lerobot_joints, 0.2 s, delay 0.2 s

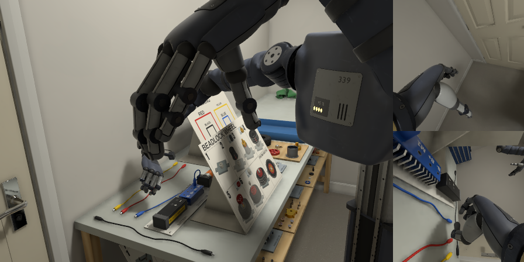R joints 36 75 -76 63 -13 65 15, 439 -473 54, 55 25 -80, -14 97 20, 12, tips 18 28 106, 17 66 108, 7 44 74, -10 40 66, -21 39 59. L joints 81 34 -33 96 53 -115 35, 575 236 502, 0 0 -100, -100 0 0, 96, tips 15 12 123, 21 -106 124, 4 -106 125, -13 -107 122, -28 -104 102. Torso joints 830. Camera 718 513 600, -42 -86 -31, -89 45 -4
{"right_j1.pos": 36.0, "right_j2.pos": 74.5, "right_j3.pos": -76.4, "right_j4.pos": 62.9, "right_j5.pos": -13.1, "right_j6.pos": 64.6, "right_j7.pos": 14.7, "right_grip.pos": 13, "right_thumb_x.pos": 17.6, "right_thumb_y.pos": 27.9, "right_thumb_z.pos": 106.2, "right_index_x.pos": 17.3, "right_index_y.pos": 66.5, "right_index_z.pos": 107.7, "right_middle_x.pos": 6.6, "right_middle_y.pos": 43.6, "right_middle_z.pos": 73.8, "right_ring_x.pos": -9.8, "right_ring_y.pos": 40.4, "right_ring_z.pos": 65.9, "right_little_x.pos": -21.4, "right_little_y.pos": 39.1, "right_little_z.pos": 59.4, "left_j1.pos": 81.2, "left_j2.pos": 34.1, "left_j3.pos": -33.4, "left_j4.pos": 96.5, "left_j5.pos": 52.7, "left_j6.pos": -115.2, "left_j7.pos": 34.8, "left_grip.pos": 100, "left_thumb_x.pos": 15.1, "left_thumb_y.pos": 12.0, "left_thumb_z.pos": 123.1, "left_index_x.pos": 21.1, "left_index_y.pos": -105.7, "left_index_z.pos": 124.2, "left_middle_x.pos": 4.0, "left_middle_y.pos": -106.2, "left_middle_z.pos": 125.3, "left_ring_x.pos": -12.5, "left_ring_y.pos": -106.9, "left_ring_z.pos": 121.5, "left_little_x.pos": -28.1, "left_little_y.pos": -104.4, "left_little_z.pos": 102.2, "t1.pos": 830.2}

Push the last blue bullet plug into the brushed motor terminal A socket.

{"right_j1.pos": 35.5, "right_j2.pos": 69.8, "right_j3.pos": -73.7, "right_j4.pos": 60.7, "right_j5.pos": -15.5, "right_j6.pos": 63.4, "right_j7.pos": -0.1, "right_grip.pos": 13, "right_thumb_x.pos": 17.5, "right_thumb_y.pos": 27.8, "right_thumb_z.pos": 106.2, "right_index_x.pos": 17.2, "right_index_y.pos": 66.4, "right_index_z.pos": 107.7, "right_middle_x.pos": 6.6, "right_middle_y.pos": 43.6, "right_middle_z.pos": 73.9, "right_ring_x.pos": -9.8, "right_ring_y.pos": 40.4, "right_ring_z.pos": 65.9, "right_little_x.pos": -21.2, "right_little_y.pos": 39.1, "right_little_z.pos": 58.9, "left_j1.pos": 81.2, "left_j2.pos": 34.1, "left_j3.pos": -33.4, "left_j4.pos": 96.5, "left_j5.pos": 52.7, "left_j6.pos": -115.2, "left_j7.pos": 34.8, "left_grip.pos": 100, "left_thumb_x.pos": 15.1, "left_thumb_y.pos": 12.0, "left_thumb_z.pos": 123.1, "left_index_x.pos": 21.1, "left_index_y.pos": -105.7, "left_index_z.pos": 124.2, "left_middle_x.pos": 4.0, "left_middle_y.pos": -106.2, "left_middle_z.pos": 125.3, "left_ring_x.pos": -12.5, "left_ring_y.pos": -106.9, "left_ring_z.pos": 121.5, "left_little_x.pos": -28.1, "left_little_y.pos": -104.4, "left_little_z.pos": 102.2, "t1.pos": 830.2}
